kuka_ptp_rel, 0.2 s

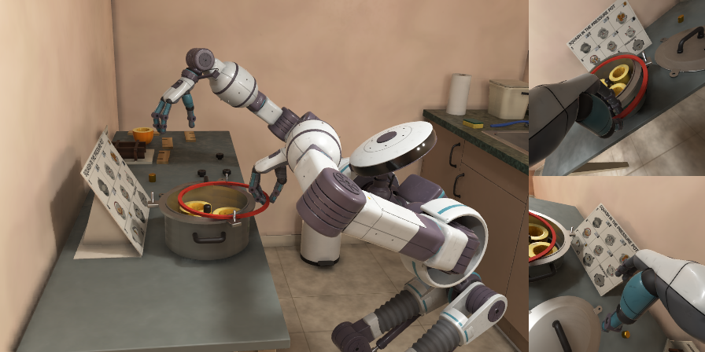R joints 38 102 41 85 107 -90 -10, 629 -643 278, 0 0 -100, 97 26 0, 103, tips 21 -4 153, 34 119 155, 9 119 155. L joints 158 10 -73 124 85 -96 93, 475 -206 148, 0 0 -100, -92 38 0, 6, tips 22 -46 152, 33 -72 153, 9 -72 154. Torso joints 157. Base. Camera 1144 1121 762, -41 -84 -34, -90 43 4

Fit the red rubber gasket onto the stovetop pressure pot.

R: PTP_REL {A1 -0.06, A2 -0.06, A3 -0.05, A4 0.06, A5 -0.04, A6 0.07, A7 0.01}
L: PTP_REL {A1 0.72, A2 0.29, A3 -0.05, A4 -0.42, A5 0.67, A6 0.41, A7 -0.45}
L: GRIP(0.0)
